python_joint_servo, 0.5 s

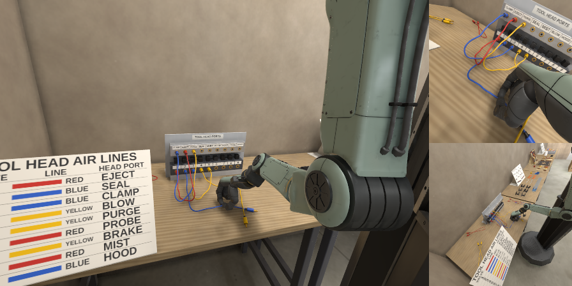R joints 59 -20 96 32 -48 -33, 333 -210 12, 14 17 -97, 79 -61 0, 0, tips 23 46 128, 26 62 131, 8 53 81, -13 49 72. Torso joints 830. Base. Camera 103 386 491, 41 -85 -32, -89 -45 6
arm.servo_j([1.037, -0.344, 1.673, 0.551, -0.841, -0.576])
arm.gripper.move(0.000)
arm.move_thumb(0.023, 0.046, 0.128)
arm.move_index(0.026, 0.062, 0.131)
arm.move_middle(0.008, 0.053, 0.081)
arm.move_ring(-0.013, 0.049, 0.072)
torso.move(0.830)
base.move(0.000, 0.000, 0.000)

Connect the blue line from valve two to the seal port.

arm.servo_j([1.038, -0.365, 1.776, 0.518, -0.913, -0.524])
arm.move_thumb(0.023, 0.049, 0.127)
arm.move_index(0.026, 0.058, 0.128)
arm.move_middle(0.008, 0.053, 0.079)
arm.move_ring(-0.013, 0.050, 0.070)
